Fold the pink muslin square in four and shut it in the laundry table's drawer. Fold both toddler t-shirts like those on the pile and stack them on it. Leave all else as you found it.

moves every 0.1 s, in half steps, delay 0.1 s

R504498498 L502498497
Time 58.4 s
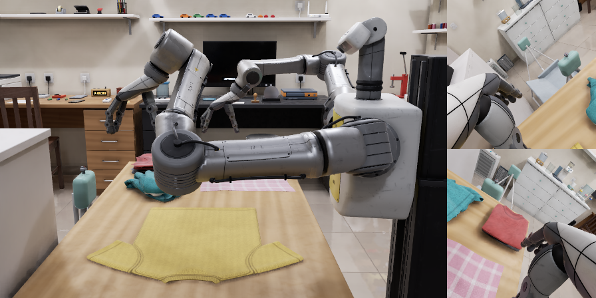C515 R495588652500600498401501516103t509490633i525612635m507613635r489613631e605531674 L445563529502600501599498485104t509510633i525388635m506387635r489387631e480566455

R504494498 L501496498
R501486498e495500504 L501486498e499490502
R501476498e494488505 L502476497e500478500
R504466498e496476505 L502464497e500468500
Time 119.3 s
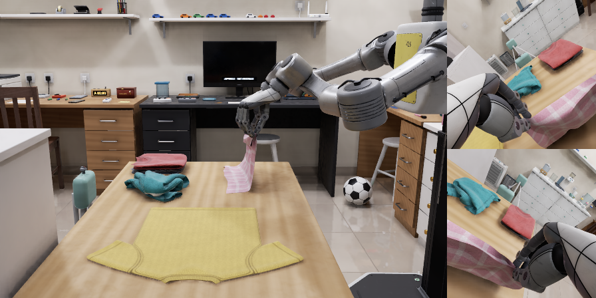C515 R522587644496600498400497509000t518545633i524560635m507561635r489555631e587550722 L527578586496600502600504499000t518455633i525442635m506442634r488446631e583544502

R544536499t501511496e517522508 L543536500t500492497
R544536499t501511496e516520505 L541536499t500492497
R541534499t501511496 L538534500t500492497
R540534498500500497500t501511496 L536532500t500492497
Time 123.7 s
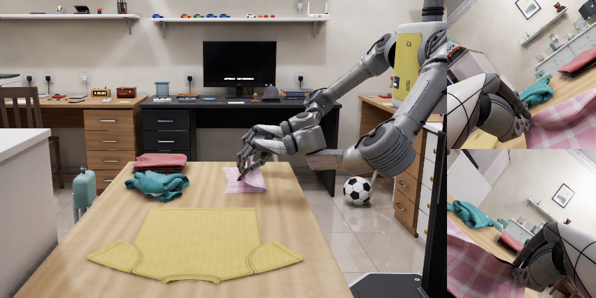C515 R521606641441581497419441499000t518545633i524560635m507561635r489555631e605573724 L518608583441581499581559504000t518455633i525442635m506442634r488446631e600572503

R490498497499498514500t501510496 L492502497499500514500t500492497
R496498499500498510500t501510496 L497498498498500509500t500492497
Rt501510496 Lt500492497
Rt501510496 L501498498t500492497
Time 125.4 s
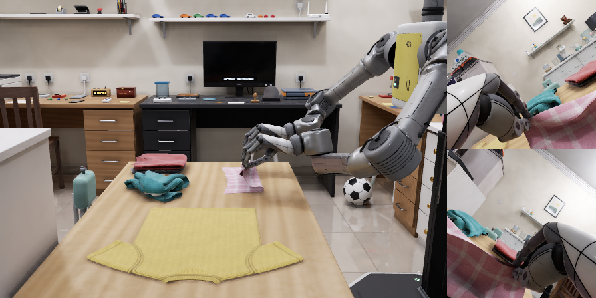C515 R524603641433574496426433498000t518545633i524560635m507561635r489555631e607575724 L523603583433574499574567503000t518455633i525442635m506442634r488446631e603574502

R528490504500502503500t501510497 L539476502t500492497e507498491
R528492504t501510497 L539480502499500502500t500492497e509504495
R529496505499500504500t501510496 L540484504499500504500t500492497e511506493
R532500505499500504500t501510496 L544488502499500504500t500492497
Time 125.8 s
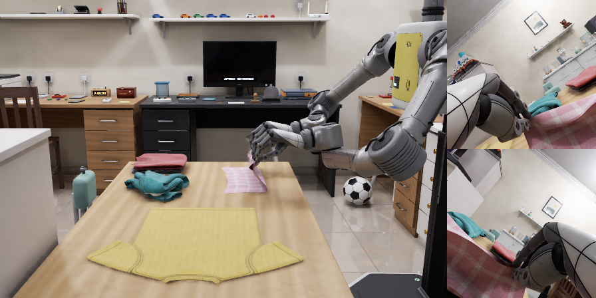C515 R530601642431573497427431499000t518545633i524560635m507561635r489555631e610576726 L531598583432573500573568502000t518455633i525442635m506442634r488446631e605573500

R535502504499500504500t501510496e514506508 L547492501499500504500t500492497
R536500505500500503500t501510496e514504508 L547494501499500504500t500492497
R529500505500500503500t501510496e514504505 L539494502t500492497
R519502502500500503500t501510496e509504502 L526498502500500503500t500492497
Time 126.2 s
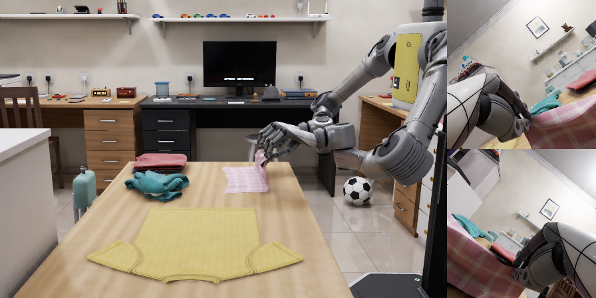C515 R537601643429571496429429499000t518545633i524560635m507561635r489555631e613577728 L540596583430571500571570502000t518455633i525442635m506442634r488446631e609575499

R508506499t501510497 L510506500t500492497
R500510500t501510497 L498512499t500492497
R493514499t501510496 L488520499t500492497
R490518497t501510496 L486526499t500492497
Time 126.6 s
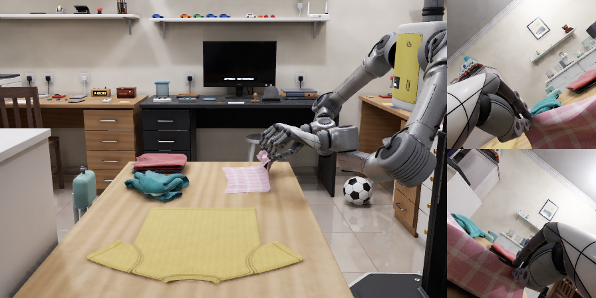C515 R538603643429570496430429499000t518545633i524560635m507561635r489555631e615578728 L541598583429570500570571502000t518455633i525442635m506442634r488446631e610577499

R488518496500500503500t501510496 L481526498t500492497
R487516497499500504500t501510496 L478524498500500503500t500492497
R484514501501498506500t501510496 L473524499499498507500t500492497e490502510
R482514501499496507500t501510496 L468524498500498510500t500492497e487502513
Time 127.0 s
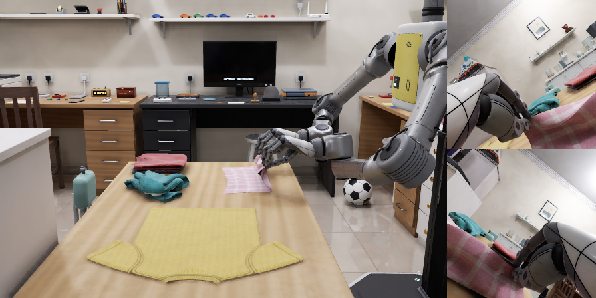C515 R534607642427569496431427499000t518545633i524560635m507561635r489555631e615579726 L537604583428569500569572502000t518455633i525442635m506442634r488446631e610578500

R477514500499498507500t501510496 L467524497499498507500t500492497e490502513
R477514497499498507500t501510497 L470522497501500506500t500492497e491502511
R475512496t501510497 L470520497500500503500t500492497e490500513
R475510496t501510496 L470520497t500492497e489500511
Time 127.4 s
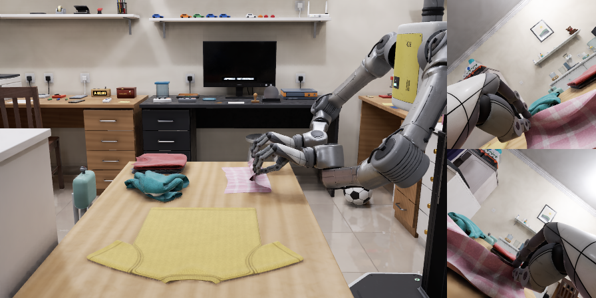C515 R529610642424565495435424498000t518545633i524560635m507561635r489555631e613579725 L529609582424565499565576503000t518455633i525442635m506442634r488446631e608578503

R472508496t501510496 L470518497t500492497e489498511
R470510499t501510496 L472520496t500492497e489500511
R473508499t501510496 L474516498t500492497
R477508500t501510496 L476516499t500492497
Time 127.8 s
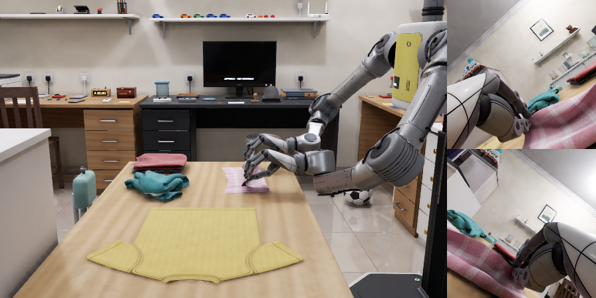C515 R523613642424565495435424498000t518545633i524560635m507561635r489555631e611579722 L522614582424566498565576503000t518455633i525442635m506442634r488446631e606578505

R480504500t501510496 L477512500t500492497
R483504499500500497500t501510497 L478510498500500497500t500492497
R486504499499500494500t501510497e486492492 L481508498501500496500t500492497
R487506500499500494500t501510496e485492493 L484506498501500496500t500492497
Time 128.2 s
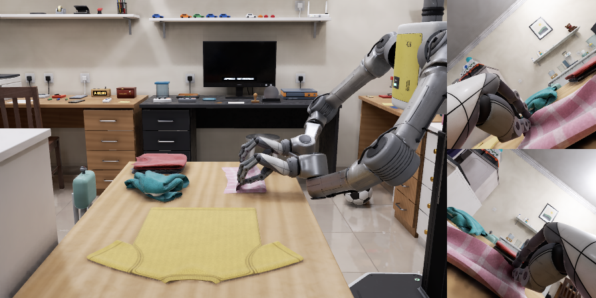C515 R518614641425566495434425498000t518545633i524560635m507561635r489555631e609579720 L517617582425567498566575503000t518455633i525442635m506442634r488446631e605578507

R489504501501500496500t501510496 L488504499499500494500t500492497
R493504499501500496500t501510496 L491502498499500494500t500492497
R496500499t501510496 L496498499t500492497
Rt501510496 Lt500492497
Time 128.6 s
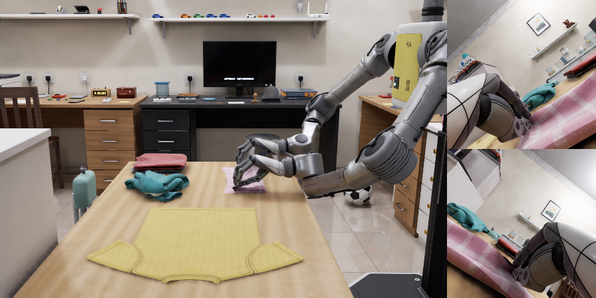C515 R516616641427568495432427498000t518545633i524560635m507561635r489555631e607578720 L515618581428569498569572503000t518455633i525442635m506442634r488446631e603578507

Rt501510496 L500498500t500492497
Rt501510496 Lt500492497
Rt501510496 Lt500492497
Rt501510496 Lt500492497
Rt501510496 Lt500492497
R500498500500500497500t501510497 L503498500501500498500t500492498i498507498
R500494500500500490500t500505499i500496499m500497499r500503500 L500496500502500491500t500497499i499504499m500499501r500497500
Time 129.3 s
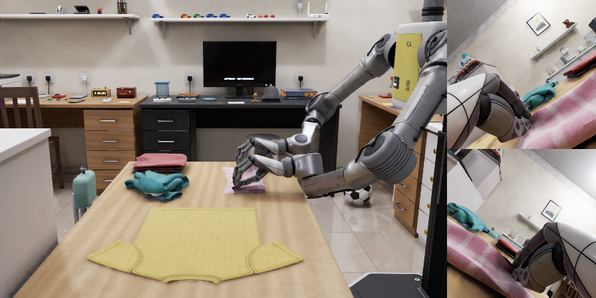C515 R516616641427569495431427498000t518545633i524560635m507561635r489555631e607578720 L514618581428569499569572503000t518455633i525442635m506442634r488446631e603578507

R498492499502500484500t499497501i500501500m500501500r500507500 L500494500499500484500t499503500i499499499m500497501r500493500
R497490500502500478500t498491501i500505500m500505500r500509500 L500490500500500480500t498509501i500493500m500493502r500488500e485480493
R497490500501500476500t499493501i500503500m500502500r500506500 L500490500501500476500t499505501i500497500m500498501r500495500
R498490499500500474500t499492501i500505500m500504500r500506500 L497490500501500473500t499506501i500495501m500497501r500495500
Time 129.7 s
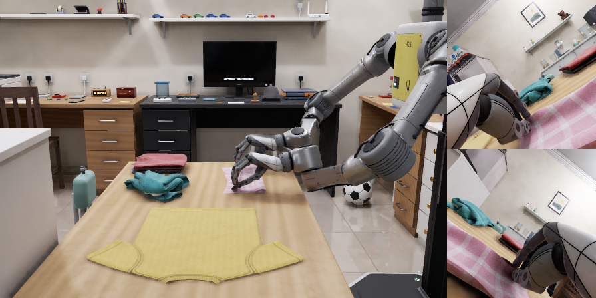C515 R515615641437577496423437498007t517540634i525563635m507564635r489563631e605576721 L514617581437577499577563504006t517460634i525438635m506437635r488437631e602575506

R498488499501500473500t500497500i500502500m500501500r500503500 L497488500501500473500i500498500m500499500
R500486500501500470500t499495500i500505500m500505500r500505500e470466502 L500486500501500470500t499505500i500495500m500495500r500494500
R499484502502500468500t500499500i500502500m500502500r500501500e465460503 L500482500500500467500t500501500i500499500m500499500r500499500
R499482502501502466500t499496500i500504500m500504500r500504500e463456502 L502480501501500466500t500503500i500497500m500497500r500497500
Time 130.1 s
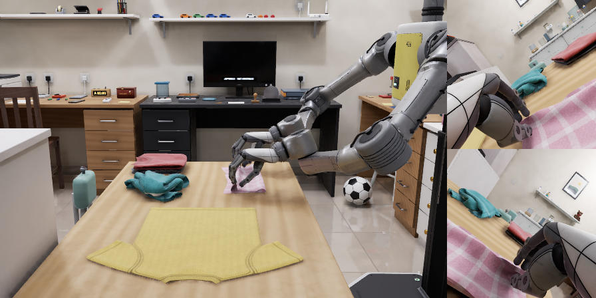C515 R515614641454589496411454497017t516534634i525567635m507567635r489568631e601571722 L514616581455589500589545504015t516465634i525434636m506434636r488433631e598570505

R500480500501500466500t500498500i500502500m500502500r500502500 L503480500501500466500t500501500i500499500r500499500
R502478501502500468500t499495500i500505500m500505500r500505500 L506480499500500467500t499505500i500495500m500495500r500495500
R505480504502500474500t500498500i500502500m500502500r500502500 L510482500500500474500t499507500i500493500m500493500r500493500
R510482503502500478500t499496500i500504500m500504500r500504500 L514482501500500480500t498510500i500490500m500490500r500491500e480472500
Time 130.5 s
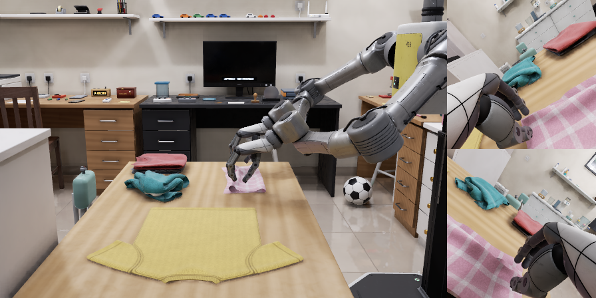C515 R515612641476597497403476497025t515530634i525571635m507571635r489572631e594562722 L516612581477597501597523504021t515468634i525431636m506431636r488430631e593563504

R515484504501500483500t500498500i500502500m500502500r500502500 L522484502499500484500t500500499i500501500m500500499r500501500e487476497
R521482506500500487500t499495500i500505500m500505500r500505500 L530482503500500487500t500500499i500500499m500500499r501500500e491480495
R527482511501500488500t500498500i500501500m500501500r500501500 L539482502500500487500t500502500i500498500m500498500r500498500
R531484509501500488500t499496500i500504500m500504500r500504500 L542484502501500488500t499508500i500492500m500492500r500492500
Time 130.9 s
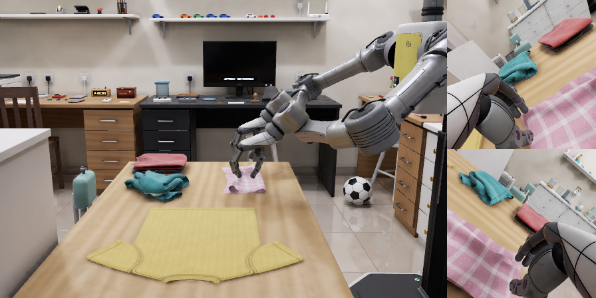C515 R519609643488599497401488497032t515526634i525575635m507575635r489576631e592556724 L521609582488599501599512504029t515472634i525427635m506427635r489426631e590558502

R531486506500500490500t500498500i500502500m500502500r500502500 L542486502500500490500t500503500i500497500m500498500r500497500
R531488506501500493500t499496500i500504500m500504500r500504500 L542488502499500492500t499503500i500497500m500497500r500497500
R529488508501500493500t500498500i500501500m500501500r500501500 L538488504499500492500t499503500i500497500m500497500r500497500
R523490506501500493500t500498500i500502500m500502500r500502500 L532490505i500496500
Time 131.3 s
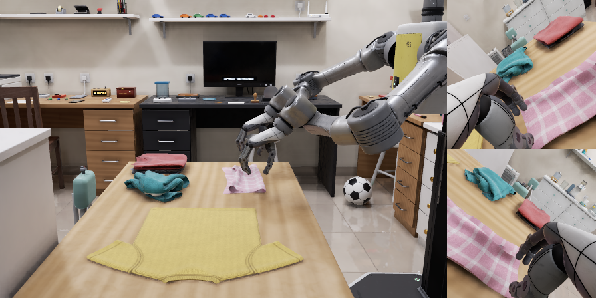C515 R525607644494600497400494497039t514523634i525578635m507579635r489579631e593554727 L530606582495600502600505504040t514477634i525421635m506421635r489421631e591557500

R518492504 L523492503499500494500
R509494502 L512496501
R504496501501500498500
L502498501
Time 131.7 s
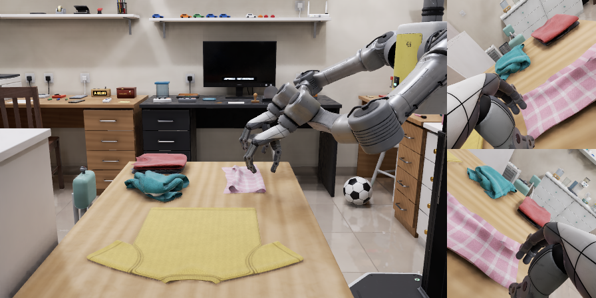C515 R528606645497600498400497497041t514522634i525580635m507580635r489580631e593553728 L534605583498600501600502504046t514480634i525418635m506418635r489418631e591557500

hold
R500502500 L502500501t500499500i500501500
R497510500e497498498 L497510500m500501500r500501500
R493520502i500499500m500499500r500499500 L493520499t500498500i500502500m500502500r500502500
R490526503 L490526500t500496500m500501500
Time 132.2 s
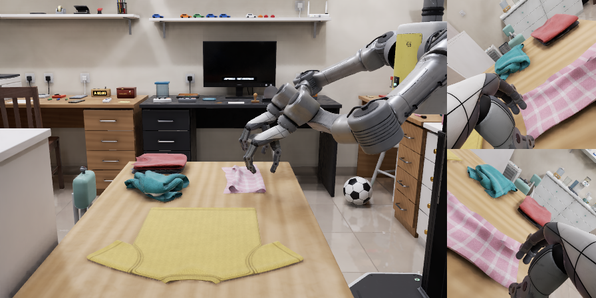C515 R528607645498600498400497497041t514522634i525580635m507580635r489580631e593553728 L534606583498600501600502504045t514480634i525419635m506418635r489418631e591557500

R492528504 L490528500t500500501i500500501r500501500
R493528502t500501500 L492528501t500499500i500501500r500501500e499508507
R497528500 L496526502t500495499i500504499m500502500r500501500
R500526500 L499524502t500499499i500502499
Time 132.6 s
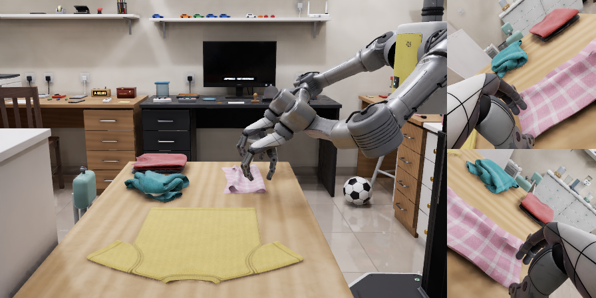C515 R526613646498600498400498497040t514522634i525579635m507579635r489580631e593555727 L531612583499600501600501504043t514478635i525419636m506419635r489420631e592559502

R501522498 L501522498t500501500
R503520500 L503520500
R503518500 L503518500
R502512501 L503514500
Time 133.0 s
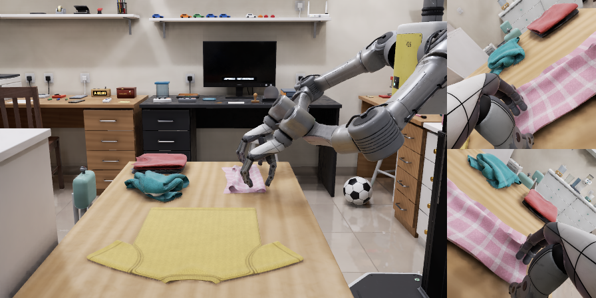C515 R525618645498600498400498497040t514523634i525579635m507579635r489580631e595558726 L531618583498600501600502504039t514477634i525422635m506421635r489420631e593562503

R502508501 L503508500
hold
Rt500502500i500498500m500497500r500497500 Lt500498500i500501500m500502500r500503500
R504502501i500499500m500499500r500495500 L503500500t500499500i500499500m500499500r500504500
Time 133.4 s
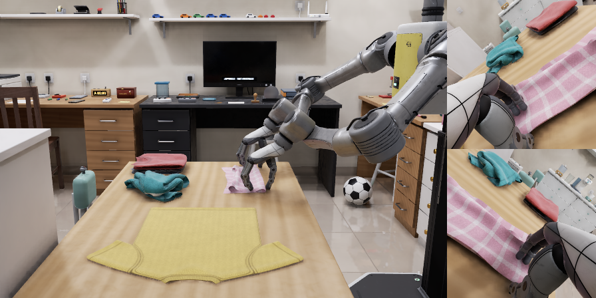C515 R525620646497600498400497497039t514523634i525579635m507579635r489580631e595559726 L531620583498600501600502504040t514477634i525422635m506421635r489420631e593563503

R507502501t500506499i500497499m500498499r500495500 L506500499t500494499i500502500m500501500r500505500
R507502501t501511498i500495499m500497499r500496500 L508500499t501488498i500505500m500503500
R508502499t501509498 L510500500t501486497i499507499m500504499
R508500499t500511498i499495500m500497500r500498500 L509498502t501488498i499506499m500504499r500502500
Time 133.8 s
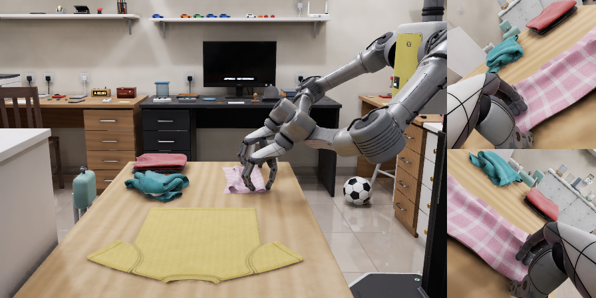C515 R526620646498600498400498497032t515528633i525575634m507576635r489574631e596560726 L532620583498600501600502504033t515472633i525424635m506423635r489426631e594563503

R508498499t500504500r500498500 L507496501t500492498i500505499m500504499r500504500
R509498502t500507499i500495500m500497500r500497500 L508496499t499496500i500504500m500504500
R509498502t500506499i500495499m500496500r500497500 L508498499t499497500i500504500m500504500r500504500
R507498501t500506498i500495499m500495499r500497500 L507500501t499497500i500503500m500503500
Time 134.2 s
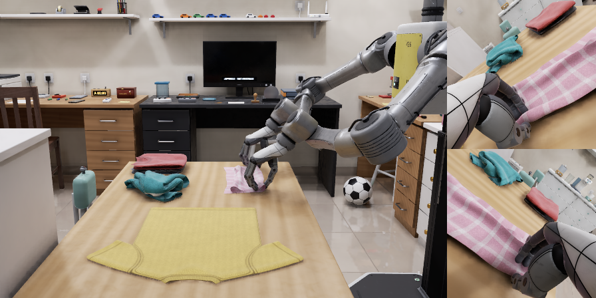C515 R528620646497600498400497497018t516537632i524570634m507573635r489571631e596560726 L533620583498600501600502504014t517460631i524431634m506428634r489429631e594564502

R507498501t499505499i500496499m500496499r500496500 L507500501t499496499i500504499m500504500r500503500
R507498501t499503500m500497500 L507498501t499496499r500503500
R507498501t499503500i500498500 L507498501t499496499i500503500m500503500r500504500
R506498499t499503499i500498500m500497500r500498500e497494500 Lt499497500i500502500m500502500
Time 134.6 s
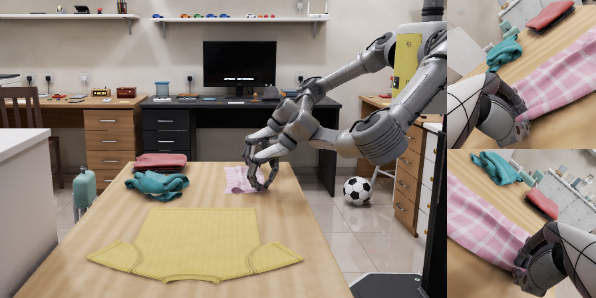C515 R529620646497600498400497497007t518543631i524565633m507568634r489567631e597560727 L534620583498600501600502504006t518457631i524435633m506433634r489433631e595564502

Rt499503499i500497500r500497500 L504498501t499498500i500503500m500502500r500502500
R503496500t499503500m500497500 Lt499497499m500503499r500502500
Rt499502500i500498500r500498500 L503496500t499497499i500503499r500503500
Rt499502500i500498500m500498500r500498500 Lt499497499m500503499
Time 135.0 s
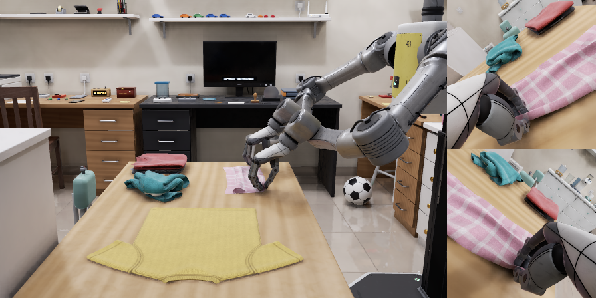C515 R530620646497600498400497497001t518546631i524562633m507565634r489564631e597560727 L535620583498600501600502504002t518454631i524438634m506435634r489436631e595564502

Rt499503499i500497499m500497499r500497500 Lt499497499m500502500
Rt499504499 Lt499497499
Rt499504499i499497499 Lt499497499i499503500
Rt499504499 L502498501t499497499m500502500
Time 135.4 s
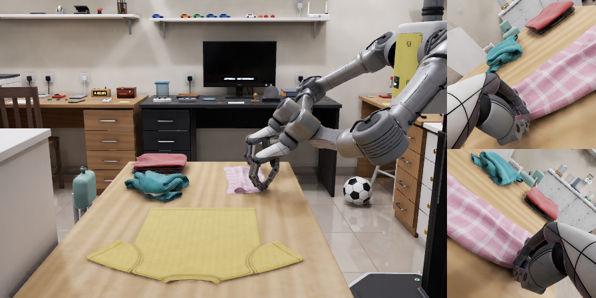C515 R530620646497600498400497497000t518547631i524562634m507563634r489561631e597560727 L535619583498600501600502504000t518454631i524438633m506437634r489438631e595564502

Rt499504499i499496499m500498500r500499500 Lt499497499r500501500
Rt499504499 Lt499496499i500503499
Rt499504499i500495499m499497500 Lt500495499i500504499m500502499r500502500
R500496500t500505498r500499500 Lt500495499
R500492500t500505498i500495499m500497499 L500494500t500495498m500503499
R500486500t500506498m500497499r500498500 L500488500t500494498r500501500
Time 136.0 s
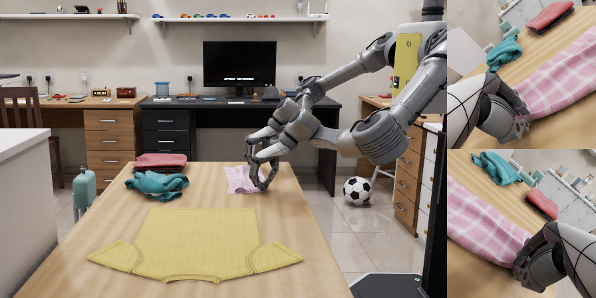C515 R529620646497600498400497497000t518546632i525561634m506562635r489559631e596559727 L535619583498600501600502504000t518454632i524439634m506438634r489440631e595564502

R500480500t500506498i499495498 L497482500t500494498i499505498e490488500
R498474499t500507498m500497499 L497476500t500494498e488484499
R498472499t500507498i499494498 L497472500t500494498e488484499
R497470498t500507498 L497470500t500494498m500503499e490486500
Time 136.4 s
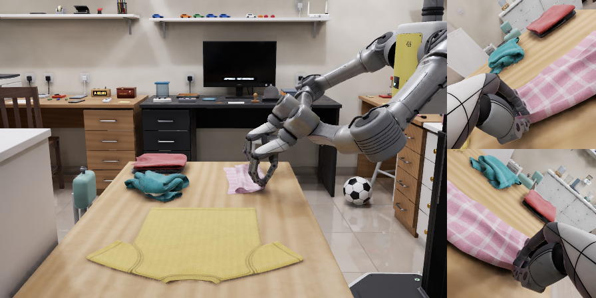C515 R529615646497600498400497497000t518546632i524561634m506562635r489558631e596558727 L534616583498600501600502504000t518454632i524438634m506438634r489441631e594562502

R494468498t500507497 L494468501t500494498e489484501
R488462499t500507498m500496499r500499500 L490464500t500494498e486482502
R483456499t500507498 L484458501t500494498e483478502
R480454500t500507498 L479452501t500494498e479472504
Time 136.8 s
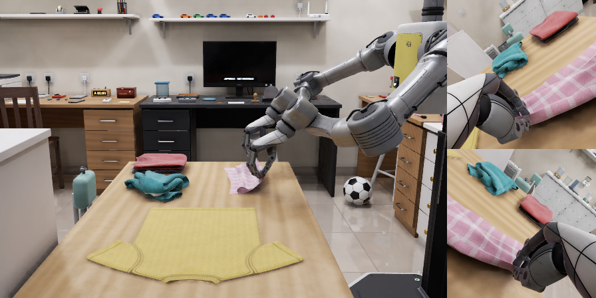C515 R527609645497600498400497497000t518546632i524561635m507562635r489557631e593554728 L532609583498600501600502504000t518454632i524438634m507439634r489441631e592558501

R474448500t500508497i499493498m500495498 L472448501t500494498r500501500
R472444501t500508497r500499500 L467444500t500494498
R469442501t500508497 L466442499t500494498
R464442500t500508497i499492497e478460493 L466444501t500494498
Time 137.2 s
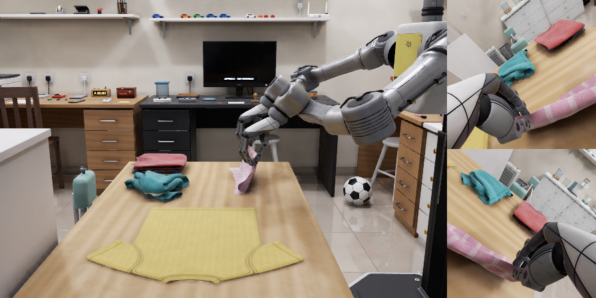C515 R521598645497600498400497497000t518546633i524561635m507561635r489556631e590548727 L526598583498600501600502504000t518454632i524438634m507438635r489442631e587552502

R464444500t500508497e476460489 L466446501t500494498
R466446499t500508497m499495498e477464487 L464446500t500494498
R468450498t500508497 L468450498t500494498
R471456498t500508497 L473452499t500494498
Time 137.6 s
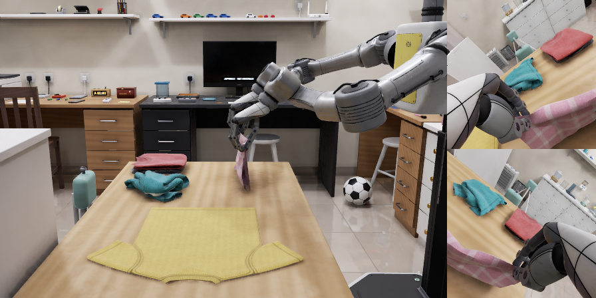C515 R513587645498600498400498497000t518546633i525561635m507561635r489556631e585540726 L518587583498600501600502504000t518453632i524438634m507438635r489442631e583545504

R478464498t500509497 L477460500t500494498
R484470498t500509497 L483468499t500494498
R491482498t500509497 L490480500t500494498
Rt500509497 L497490500t500494498
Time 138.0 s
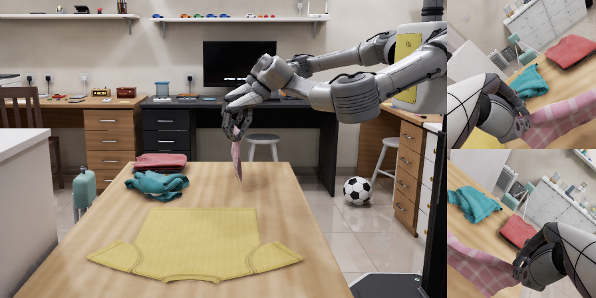C515 R508580645498600498400498497000t518546633i525561635m506561636r489556631e582535724 L513579583498600501600502504000t518453632i524438634m507438635r489442631e580540505

R502496501t500509497 Lt500494498
Rt500509497 Lt500494498
Rt500509497 Lt500494498
Rt500509497 Lt500494498
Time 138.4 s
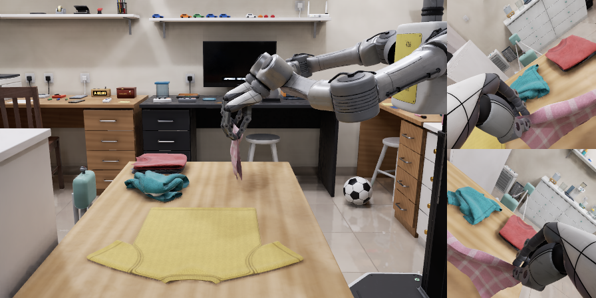C515 R508579645497600498400497497000t518546633i525561635m506561636r489556631e582535724 L513579583498600501600502504000t518453632i524438634m507438635r489442631e580540505

Rt500509497 Lt500494497i500506498
Rt500509497r500499500 L503498500t500494497
Rt500509497 Lt500494498e497494500
Rt500509497 Lt500493498
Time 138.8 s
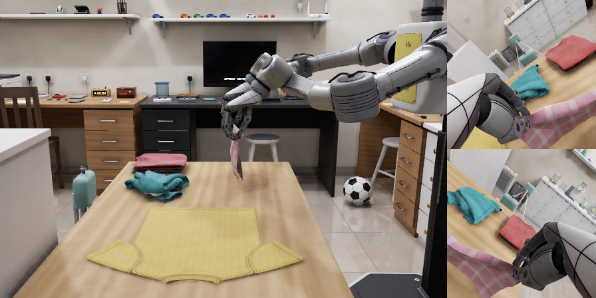C515 R508579645497600498400497497000t518547633i525561635m506561636r489555631e582535724 L513579583498600501600502504000t518454632i525439634m507439634r489442631e580540505

Rt500509497 Lt500493498
Rt500509496 Lt500493498
Rt500509496 Lt500493497m500503499
Rt500509496 Lt500493497
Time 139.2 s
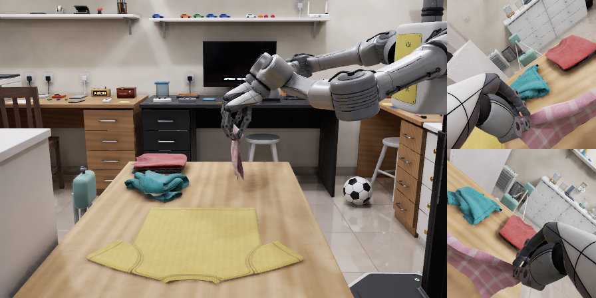C515 R508579645497600498400497497000t518547633i525561635m506561636r489555631e582535724 L513579583498600501600502504000t518453632i525439634m507438635r489442631e580539505

Rt500509497 Lt500493498r500501500
Rt500509497m500495498 Lt500493498
Rt500509497 Lt500493498
R505498496500502500500t500509497 Lt500493497i499507498m500504498
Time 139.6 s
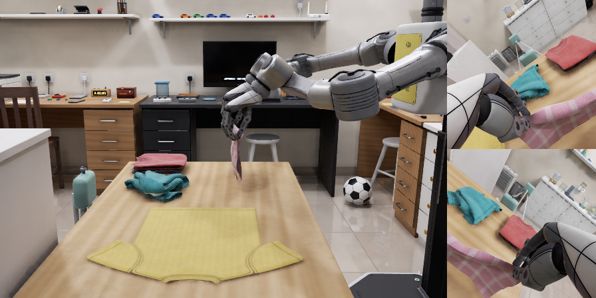C515 R508579645497600498400497497000t518546633i525561635m506561636r489555631e582535724 L513579583498600501600502504000t518453632i525438634m507438635r489443631e580539505

R519500492500506500500t500509497 L503498500500508500500t500493497
R537500485500512500500t500509497 L504500498500516500500t500493497
R550500478500518500500t500509497 L504500495500520500500t500492497m499504499
R557500473500522500500t500509496e490514477 L504500495500524500500t500492497
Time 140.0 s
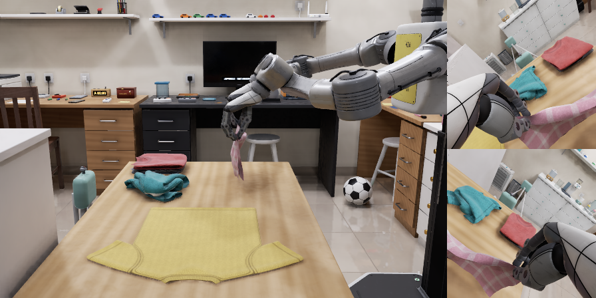C515 R513580643497600498400497503000t518547633i525561635m506561636r489555631e582536723 L513579583499600501600502496000t518454632i525439635m507439635r489443631e580539503

R565500469500524500500t500509496e488516470 L504500495500528500500t500492497
R569500467500526500500t500509496e485520463 L504500495500530500500t500492497
R571500467500528500500t500509497e484526455 L505500496502530501500t500492497
R574502467503528500500t500509497e478510453 L504500495502532501500t500492497
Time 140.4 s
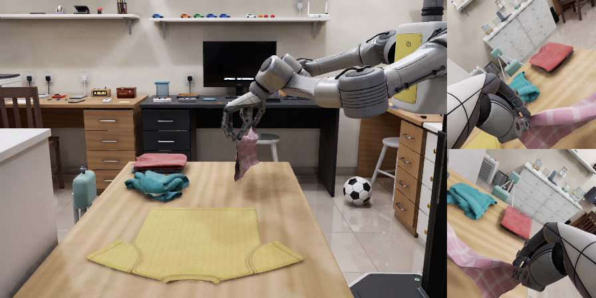C515 R526580637496600497402497521000t518546633i525561635m506561636r489555631e580540718 L513580582499600501597501476000t518454632i525439635m506439635r489443631e583536499

R577502466503528500500t500509497e471484452 L504500495500532500500t500492497
R574502467501528498500t500509497e468472450 L504500495500530500500t500492497
R570502468501526498500t500509497e468464447 L505500496501528498500t500492497
R565502472501524498500t500509497e467446449 L505500496501526498500t500492497
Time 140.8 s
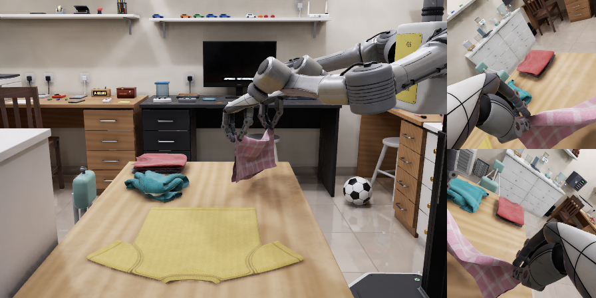C515 R542581630495600498409496541000t518546633i525561635m506561636r489555631e575539708 L513580581499600501589502454000t518454632i525439635m506439635r489443631e585534495

R555502475501520498500t500509497e468436453 L504500498500522500500t500492497
R545502482501516496500t500509497e475438458 L503502500500518500500t500492497
R533502487501512496500t500509497e483456466 L502502501500514500500t500492497
R519506495500508497500t500509497e490470480 L500506503501508498500t500492497
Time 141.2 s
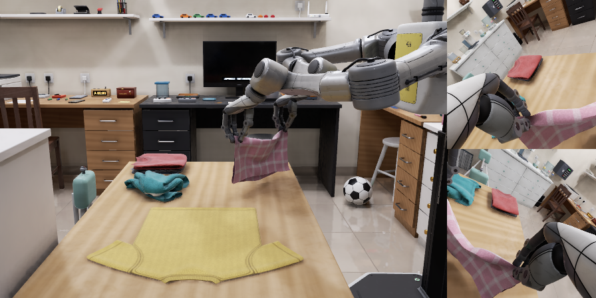C515 R553582626496600499415497553000t518546633i525561635m506561636r489555631e569528698 L514581580500600501581501441000t518454632i525439635m506440635r489443631e586531493

R506514502500504497500t500509496e495476494 L497514508500504497500t500492497
R494522511498502496500t500509496e499474502 L493524512t500492497
R486532517498500496500t500509496e500470513 L486532517498500499500t500492497
R481536521496500495500t500509497e502472517 L483536522498500499500t500492497
